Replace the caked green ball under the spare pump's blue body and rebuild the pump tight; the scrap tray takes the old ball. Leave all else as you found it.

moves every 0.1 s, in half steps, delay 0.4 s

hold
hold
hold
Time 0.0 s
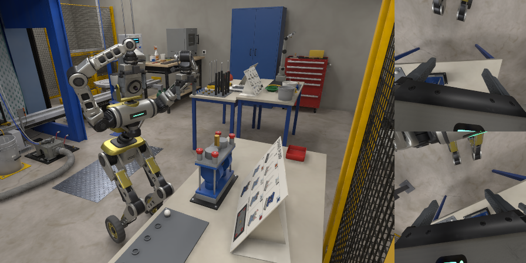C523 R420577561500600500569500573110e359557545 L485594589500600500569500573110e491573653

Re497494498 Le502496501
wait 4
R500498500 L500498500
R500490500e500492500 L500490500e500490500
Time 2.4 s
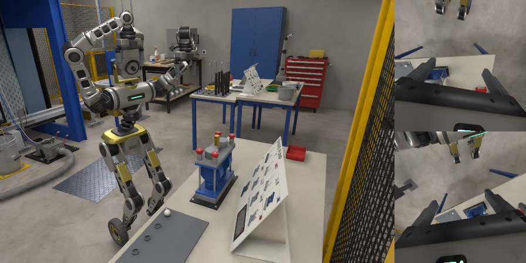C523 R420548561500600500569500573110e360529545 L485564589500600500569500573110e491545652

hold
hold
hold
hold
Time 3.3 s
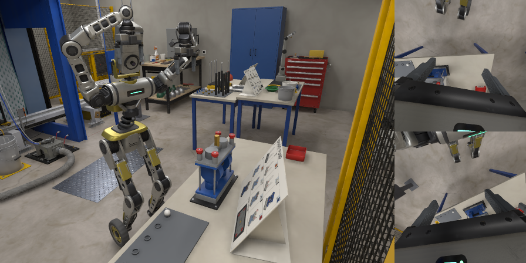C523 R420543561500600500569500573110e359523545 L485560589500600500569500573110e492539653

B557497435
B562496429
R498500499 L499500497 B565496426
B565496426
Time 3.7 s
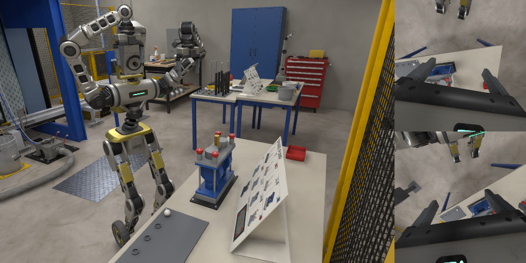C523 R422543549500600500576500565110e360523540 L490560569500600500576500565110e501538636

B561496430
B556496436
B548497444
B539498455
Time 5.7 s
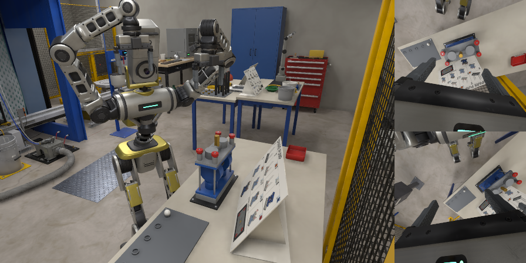C523 R444543490500600500583500556110e378522489 L513560502500600500583500556110e534539561

B510500560
B509500551
B507500541
B505500530
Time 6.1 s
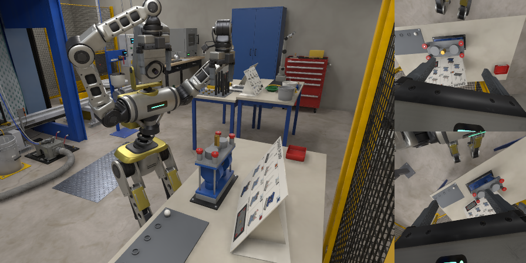C523 R463543490500600500569500573110e399522475 L528560519500600500569500573110e534539580

L498500499 B503500518
hold
R497500498
hold
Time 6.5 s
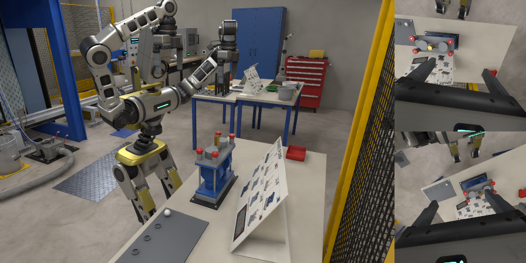C523 R474543493500600500557500582110e415522468 L535560530500600500557500582110e532539594

hold
hold
R502506497500500500460 L501504498500500500460
R506514494500500500460e507508483 L501512496500500500460e495496504
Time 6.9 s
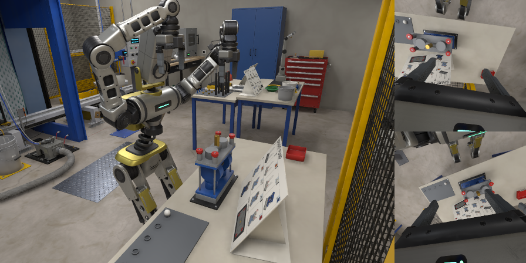C523 R475543494500600500556500583110e418523467 L535560532500600500556500583110e531539596

R515534488500500500460e516516469 L501528488500500500460e494494506
R523554484500502500475e512518467 L501540481500500500475e500502500
R527564482500514500500e505514474 L504550476e511510495
R527568482500530500500e499510483 L505552474500502500500
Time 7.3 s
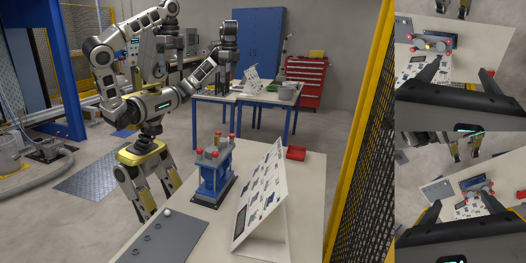C523 R476544493500600500556500583077e418523467 L535561532500600500556500583076e531539596

R527570482500562500500e503512481 L507552476500506500500
R526570479500590500500e508516477 L507552476500510500500
R527566477500606500500e512514479 L505550474500514500500
R527564477501610498500e512514482 L504548476500518500500
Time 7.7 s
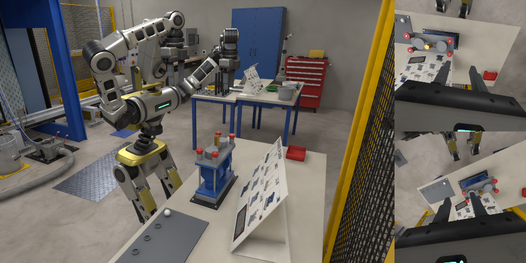C523 R481558489500600500564500576045e420526460 L536571527500600500556500583045e532540595

R527566477501610498500e516516479 L504548476500520500500
R527568477500610500500e521522476 L507550476498520499500
R526570479500612500500e521518483 L507552476500522500500
R526570479498612499500e518514488 L507552478500522500500
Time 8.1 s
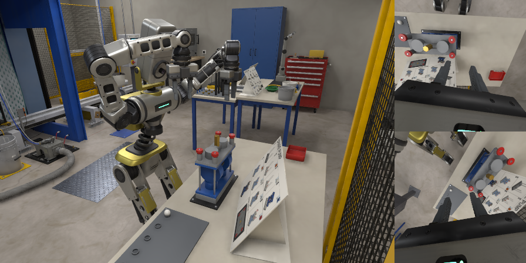C523 R486570486500600500597500524045e422529456 L537581522500600500563500578045e535542593

R527568477498612499500e522514488 L504552479499520502500
R530568477500610500500e524512492 L504554479500520500500e518530483
R530568477500610500500e526512493 L502552479500522500500e518532483
R528566480500610500500e527510496 L499552483500522500500
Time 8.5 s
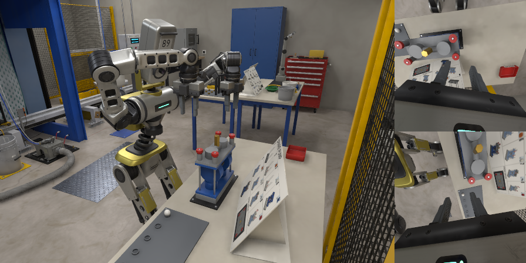C523 R493587480500600500577500437045e427533452 L538593517500600500576500566045e539548588

R521564487500612500500e524514492 L499558487498518499500
R514564493498612499500e524518489 L499566494498516499500
R508564498498610499500e521516490 L501560498500512500500
R504558501500610500500e519514493 L502548501500508500500
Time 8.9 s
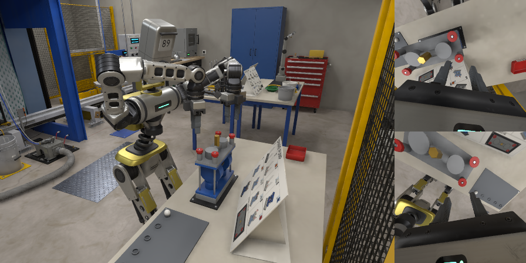C523 R499602476499600500507500400045e433536450 L539605512500600500585500553045e542554584

R502546501500612500500e514516490 L500534500500504500500
R500532500500612500500e509516489 L502524501500502500500
R500518500498606499500e503510492 L500512500
R500510500498594499500e502508494
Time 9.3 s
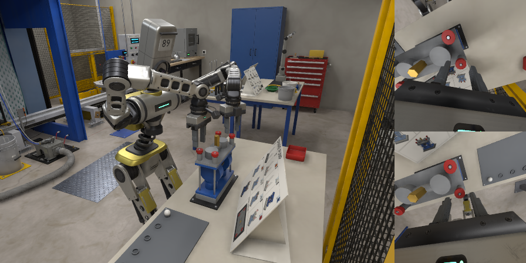C523 R501614475500600500439500421045e437539449 L539616511500600500589500545045e544558583

R499504502500564500500e501504496
R497502501500532500500
R498500499500512500500
hold
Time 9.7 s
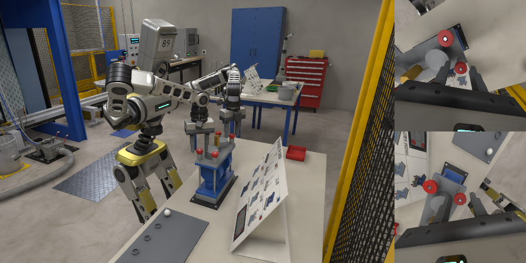C523 R501620475500600500400500496045e439542447 L539621512500600500590500544045e545560583

hold
hold
R502500501500478500460 L502500501500478500460
R502500501500454500460 L504500501500454500460
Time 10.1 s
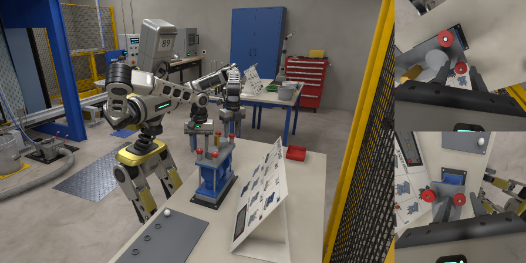C523 R501621475500600500401500511045e439542447 L539620512500600500590500544045e545560583

R502500501500424500464 L504500501499422502470
R500500500500398500500 L503500499500396500500e490480501
R499500502500388500500 L503500499500384500500
R499498502500386500500e502526482 L503498499500384500500
R499498502502386501500 L503500499500382500500e487474498
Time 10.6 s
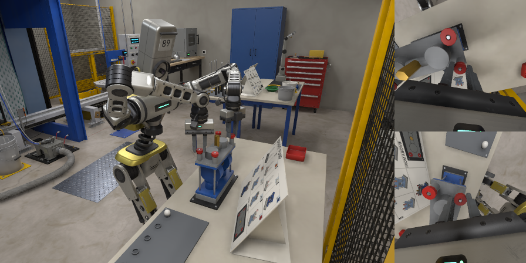C523 R501621475500600500400500495028e439543445 L539620512500600500582500558028e545560583

R499498502500386500500 L503500499500382500500
R499500502500386500500 L503500499501382498500
R501500503499386502500 L504500501501382498500e482470495
R499500502499386502500 L504500501501382498500
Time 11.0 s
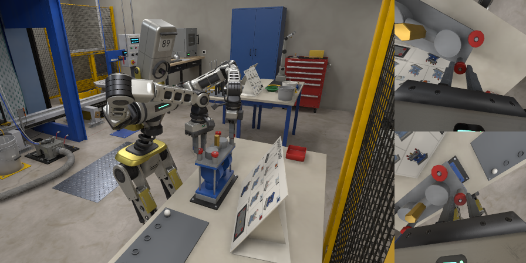C523 R501620475500600500433500426028e440549441 L539620512500600500516500599028e543556583

R499500502500386500500e504520491 L504500501501384498500
R499500502500386500500 L504498501500384500500
R501500503500386500500 L504498501500382500500
R499500504500386500500e504518493 L504498501501382498500e487486494
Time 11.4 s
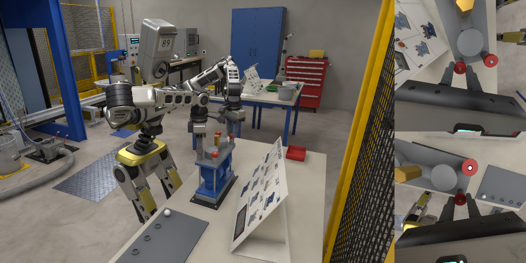C523 R501620475500600500511500401028e441555437 L539620511500600500435500576028e540550582

R499500504500384500500 L504498501500382500500e497498498
R501502503500384500500 L502498501500384500500e498500499
R501502503500386500500 L502498501500384500500e498498499
R499500502500386500500 L502498501500384500500e502502501
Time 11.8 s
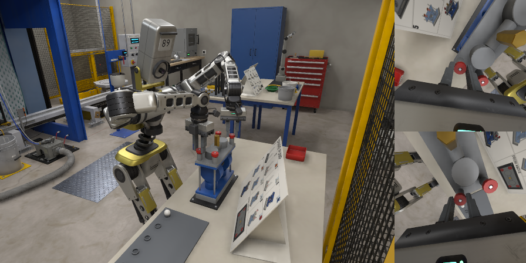C523 R501620475500600500587500451028e442561435 L539620511500600500401500489028e536544580

R499500502500386500500 L502500501500382500500e504504501
R499500502500386500500 L502500501500382500500e498498499
R502502501500386500500 L502500501500384500500e498498499
R499500502500386500500 L502500501500384500500e500502500
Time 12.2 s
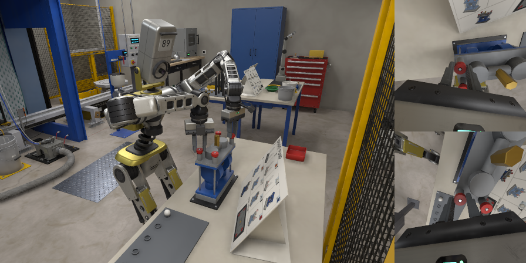C523 R501620475500600500594500533028e442565433 L539620511500600500443500418027e535544581

R499500502500390500500 L500500500500388500500e500500500
R501500503500410500500 L500498500500410500500
R502500501500438500500 L500498500500436500500
R502500501500468500500 L500498500500466500500
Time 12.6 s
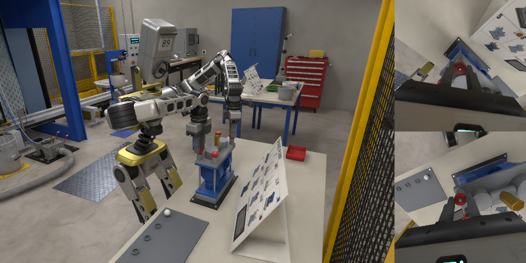C523 R501620475500600500548500588028e443568433 L539620512500600500515500401027e535544581

hold
R501500503500498500500
hold
R502500501500504500515 L500498500500504500514
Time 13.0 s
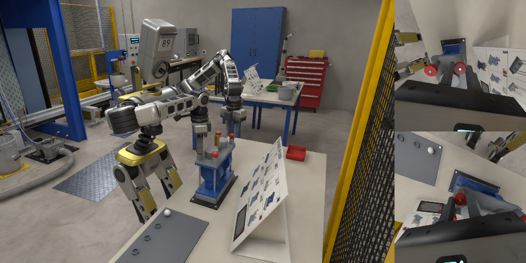C523 R501620475500600500484500599028e443571432 L539620512500600500573500432028e534543580

R500502500500522500509 L500498500500522500509
R500502500500548500500 L500498500500544500500
R500500500500580500500e498486503 L498502499502574501500
R500500500500604500500 L500502500502600501500
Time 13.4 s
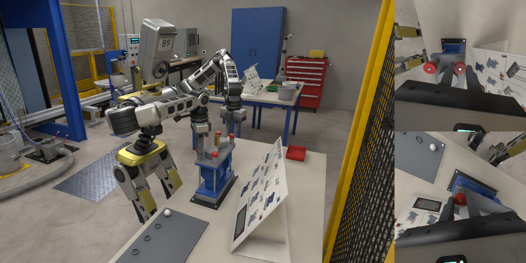C523 R501620475500600500479500598028e443571432 L539620512500600500576500436028e534543580

R500500500500616500500e496476507 L500502500500612500500
R499500502500618500500 L500502500500614500500
R499498502500618500500 L500502500500614500500
R498500499500618500500 L500500500500614500500
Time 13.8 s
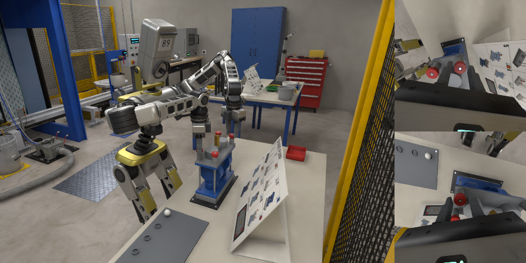C523 R501620475500600500523500597037e443569432 L539620511500600500544500410037e537547581

R500500500500618500500e496480507 L500500500500614500500e512520503
R500500500500618500500 L500500500500612500500
R502498501500618500500 L500500500500612500500
R502500501500618500500e497478508 L501502498500614500500
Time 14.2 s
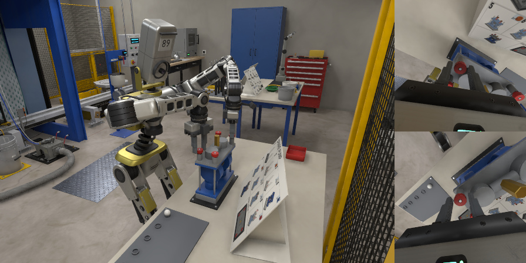C523 R501620475500600500584500555037e442565433 L539620512500600500472500404037e541551582

R500502500500618500500 L503502499500614500500
R500500500501618498500e493476510 L502500501500614500500
R498500499501620498500 L500500500500614500500e508518503
R498500499500620500500 L497500501500614500500
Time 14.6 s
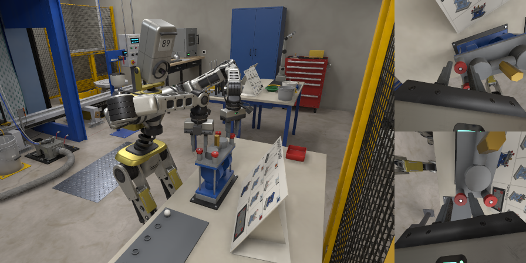C523 R501620475500600500596500471037e442562435 L539620512500600500410500457037e543556583

R500500500500618500500 L497500501500614500500
R500500500500618500500e497474515 L500500500500614500500e506516502
R500500500500618500500 L500502500500614500500
R500500500500618500500 L500502500502614501500
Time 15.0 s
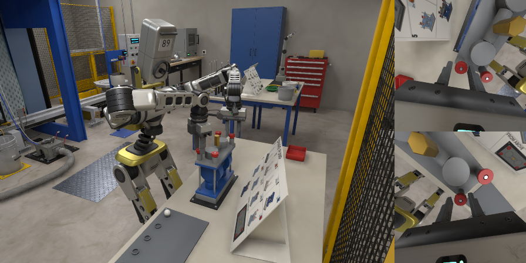C523 R501621475500600500538500408037e440556437 L540620512500600500408500539037e546561583

R502502501500618500500e498470521 L500502500502614501500
R501502498500618500500 L499500497500612500500
R500500500500618500500 L500500500500614500500e503510499
R500498500500614500500 L500502500500610500500
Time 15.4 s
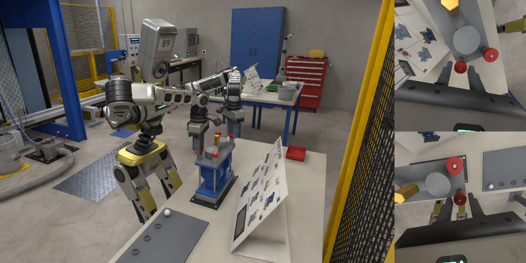C523 R501621475500600500453500412037e440551439 L539620511500600500468501595037e547565583

R500500500500592500500 L500500500500588500500
R500500500500564500500 L502500501500562500500
R500500500500532500500 L500500500500532500500
R500500500500510500500
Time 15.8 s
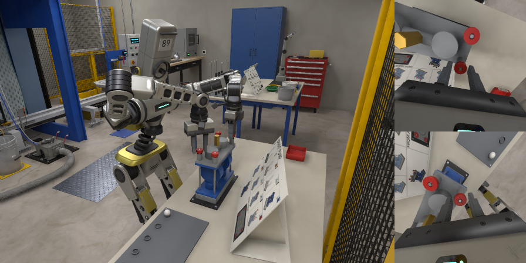C523 R501621475500600500402500479037e439545444 L539621511500600500550500587037e548569583

hold
L501500498500500500500
hold
hold
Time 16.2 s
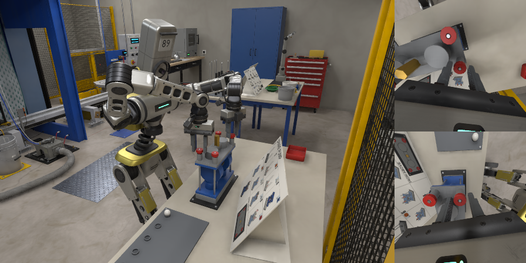C523 R501621475500600500404500529037e439541447 L539621512500600500584500554037e549571583

R500500500502480501463 L499500502500478500463
R500500500502454501500e503508492 L497500501500454500500
R498502499500424500500 L500500500500424500500
R500502500498400499500 L500500500500400500500e494482501
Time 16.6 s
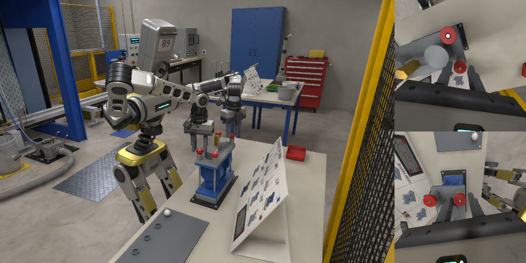C523 R501621475500600500404500529037e439541447 L540621511500600500585500553037e549571583

R498500499500388500500 L500500500500390500500
R498500499500386500500 L500500500500388500500
R498500499499386502500 L500500500500386500500
R498500499499386502500e504522486 L500500500500386500500e493480500
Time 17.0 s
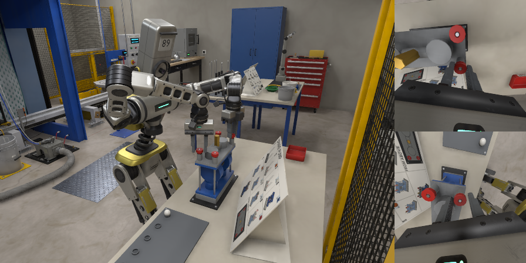C523 R501621475500600500401500488037e439545444 L539621511500600500556500583027e548568583

R498500499500386500500 L500500500500386500500
R498500499500386500500 L500500500500386500500
R498500499500386500500 L500500500500386500500e493480500
R498500499500386500500 L500500500500386500500
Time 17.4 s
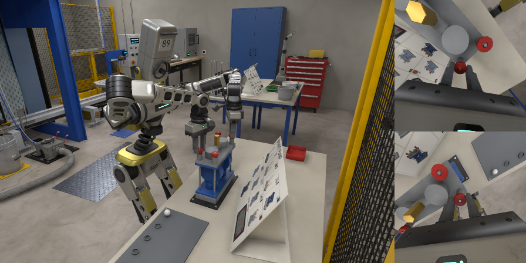C523 R501621475500600500443500418028e440551439 L539621512500600500476500597027e547565583

R500498500500386500500e501518491 L500500500500386500500
R500498500500386500500 L498502499500388500500
R499498502500386500500 L498502499500388500500e489476498
R499498502500386500500 L498502499500386500500
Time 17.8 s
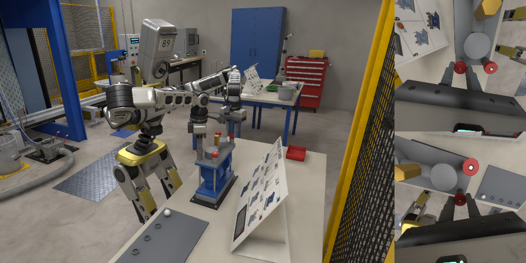C523 R501621475500600500524500403028e441557436 L539621512500600500411500547027e546561583

R499498502500386500500 L500502500500386500500
R499498502500386500500e502516494 L500500500500388500500
R499498502500386500500 L500500500500388500500
R499498502500386500500 L500500500500386500500e482472495
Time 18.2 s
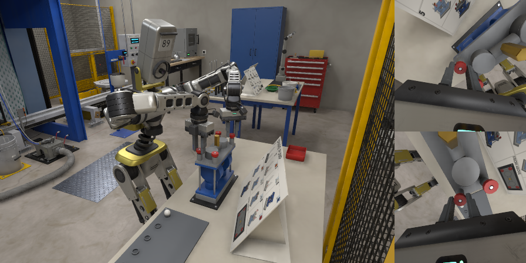C523 R501621475500600500588500453028e441561434 L539621512500600500406500466027e544556583

R499498502500386500500 L500500500500386500500
R499498502500386500500e502514497 L501498498500386500500
R499498502500384500500 L501500498500386500500
R499498502500390500500 L501500498500390500500
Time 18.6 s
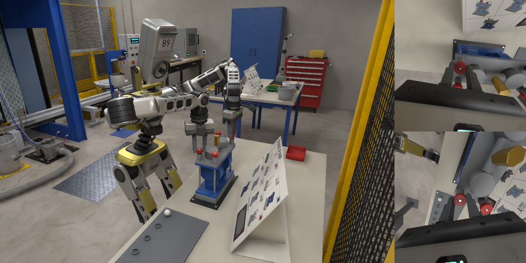C523 R501621475500600500594500534028e442566433 L539620512500600500463500407027e541551582

R497498501500412500500 L501500498500412500500
R497498501500438500500e501504498 L501500498500440500500
R497498501500466500500 L500500500500468500500
hold
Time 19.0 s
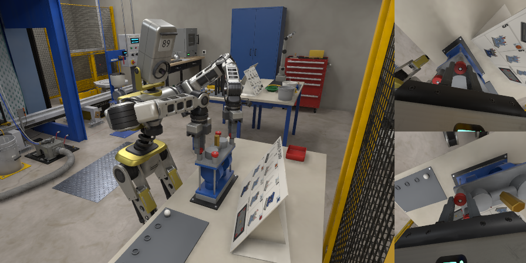C523 R501621475500600500536500593028e443569432 L539620511500600500544500410027e537546581

hold
R500500500500500500500
hold
hold
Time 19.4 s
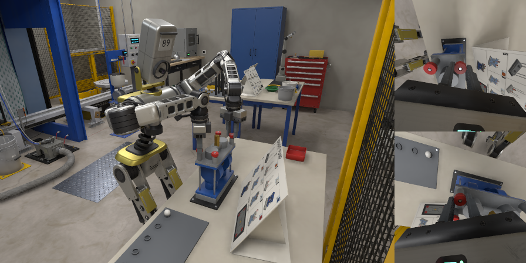C523 R501621475501600500499500600028e443570432 L539620511500600500574500433027e535544580

hold
R498500499500522500514 L500500500500522500515
R497500501500548500510 L502500501500546500510
R497500501500578500500 L502500501500576500500
R500500500500602500500e498486503 L500500500500600500500
R500500500502612501500 L500500500500612500500
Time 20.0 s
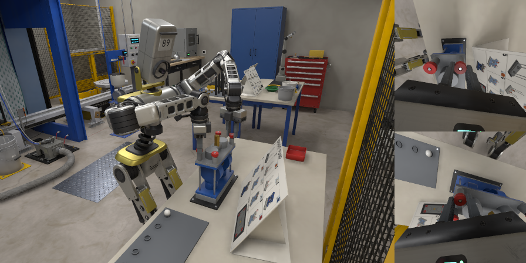C523 R501621475501600500500500600028e443570432 L539620511500600500574500432027e536544580

R502500501502614501500e497480505 L500500500500614500500
R500500500500616500500 L500500500500614500500
R500500500500616500500 L500502500500614500500
R500500500500614500500e496480507 L500502500500614500500e512520503
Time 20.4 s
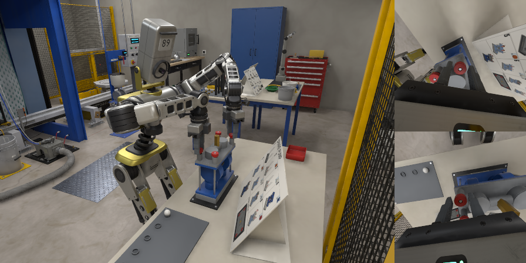C523 R501621475501600500549500587038e443569432 L539620512500600500531500405037e538548581

R500500500500614500500 L498500499500614500500
R502498501500614500500 L498500499500612500500
R500498500500614500500e496478509 L500500500500612500500
R500500500500614500500 L503500499499614502500
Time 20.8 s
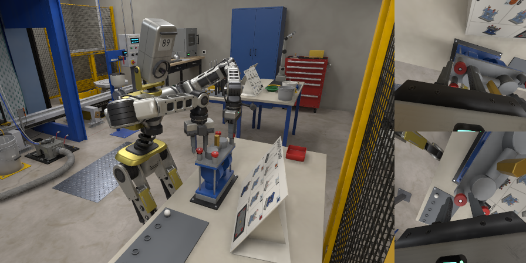C523 R501621475500600500598500520038e442565433 L539620512500600500450500414037e542554582

R499498502500614500500 L502498501499614502500e508516503
R499498502500616500500 L500500500500614500500
R500500500500616500500 L500500500500614500500
R500500500500614500500e496474514 L500502500500614500500
